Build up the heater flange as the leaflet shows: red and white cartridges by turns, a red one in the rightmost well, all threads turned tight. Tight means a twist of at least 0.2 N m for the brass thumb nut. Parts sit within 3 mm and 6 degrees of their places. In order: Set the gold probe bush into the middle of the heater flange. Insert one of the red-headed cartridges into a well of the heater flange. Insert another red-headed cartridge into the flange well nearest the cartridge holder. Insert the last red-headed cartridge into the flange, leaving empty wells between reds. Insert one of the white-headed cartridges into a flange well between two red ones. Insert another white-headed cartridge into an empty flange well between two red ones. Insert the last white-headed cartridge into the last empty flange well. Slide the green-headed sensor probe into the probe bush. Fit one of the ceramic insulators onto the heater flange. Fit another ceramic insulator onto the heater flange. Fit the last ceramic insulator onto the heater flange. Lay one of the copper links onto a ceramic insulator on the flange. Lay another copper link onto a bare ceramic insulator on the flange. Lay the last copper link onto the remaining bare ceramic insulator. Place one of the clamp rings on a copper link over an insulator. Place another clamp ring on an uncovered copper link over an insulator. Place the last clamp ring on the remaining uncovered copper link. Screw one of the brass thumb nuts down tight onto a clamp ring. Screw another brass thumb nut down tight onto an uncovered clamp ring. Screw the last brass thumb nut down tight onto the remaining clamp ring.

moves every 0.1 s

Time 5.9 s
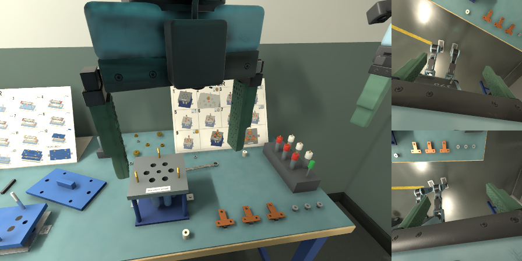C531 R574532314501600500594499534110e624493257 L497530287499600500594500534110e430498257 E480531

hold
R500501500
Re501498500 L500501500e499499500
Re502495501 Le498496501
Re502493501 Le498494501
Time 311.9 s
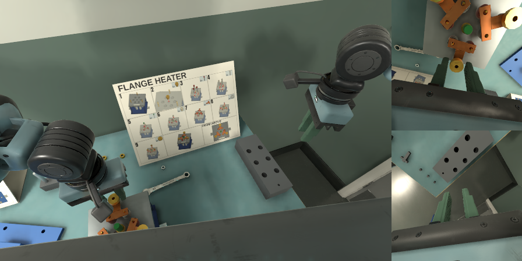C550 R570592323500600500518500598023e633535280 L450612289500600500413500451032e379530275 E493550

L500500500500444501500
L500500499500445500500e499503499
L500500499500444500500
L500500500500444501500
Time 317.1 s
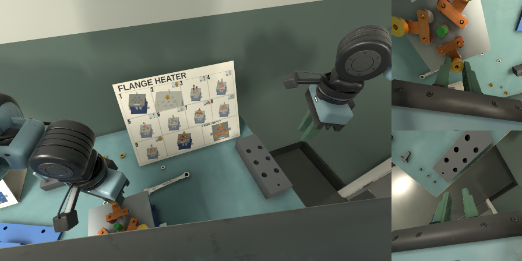C550 R570592323500600500518500598023e632535280 L450613289500600500404500528023e380529276 E493550

hold
L499500501500516500500
L499500501500530500500
L499500500500523500500
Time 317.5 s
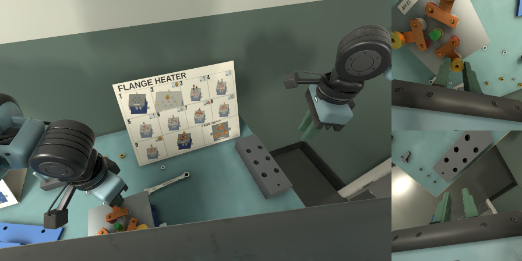C550 R569592323500600500518500598023e632535280 L450613289500600500414500551024e380529276 E493550

L499500500500510501500
hold
hold
L499500501500501500510
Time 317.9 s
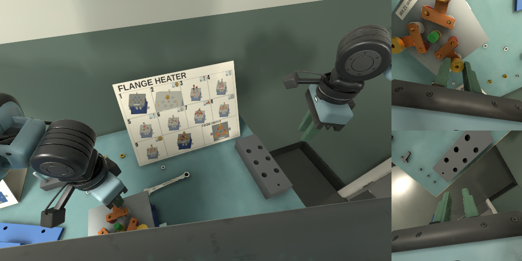C550 R570592323500600500518500598023e632535280 L450613289500600500416500554024e380529276 E493550

L499500501500501500507
hold
hold
L499490501500498500500
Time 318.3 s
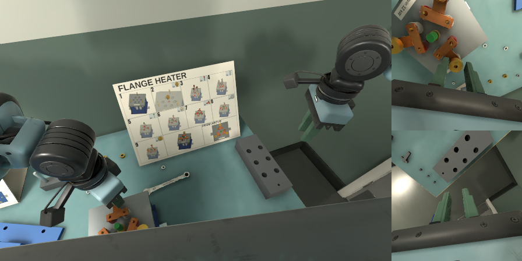C550 R570592323500600500518500598023e633535280 L450612289500600500416500555031e380529276 E493550

L496473503500496500500e493481489
L485462509500491500500
L469460518500486500500
L458466525500483500500
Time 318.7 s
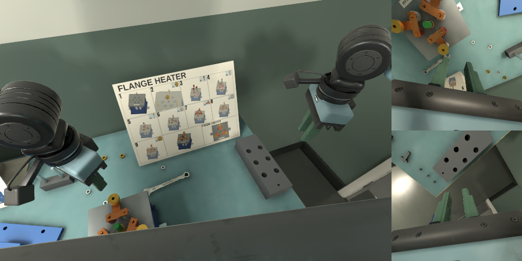C550 R570592323500600500518500598023e632535280 L440596295500600500409500540031e374522267 E493550

L453472527500484500500
L464481521500489500500
L484491510
L497498502500499501500
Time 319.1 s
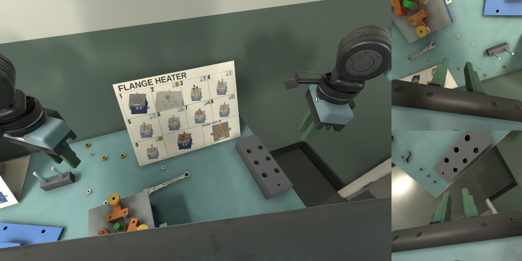C550 R570592323500600500518500598023e633535280 L429589302501600500404501528031e367522256 E493550

hold
hold
hold
hold
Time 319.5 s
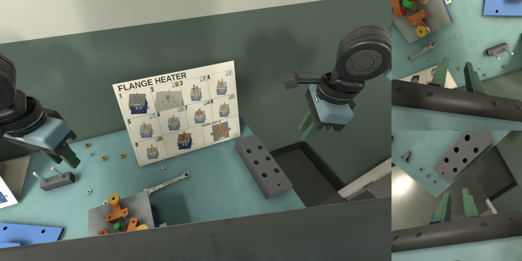C550 R570592323500600500518500598023e633535280 L428589302500600500404500528031e367522256 E493550

hold
hold
hold
hold
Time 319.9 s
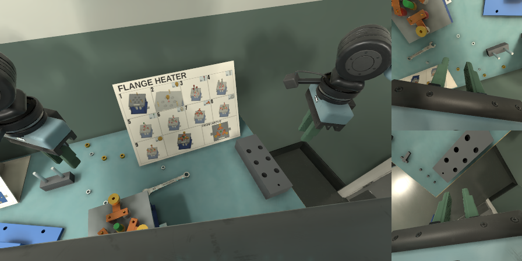C550 R570592323500600500518500598023e633535280 L428589302500600500404500528031e367522256 E493550

hold
hold
hold
hold
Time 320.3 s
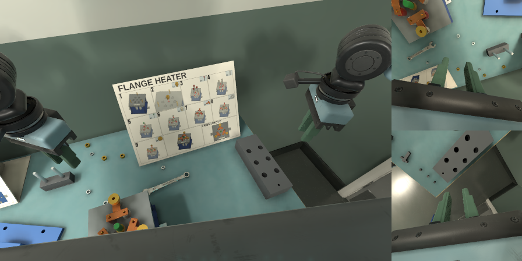C550 R570592323500600500518500598023e633535280 L428589302500600500404500528031e367522257 E493550

done
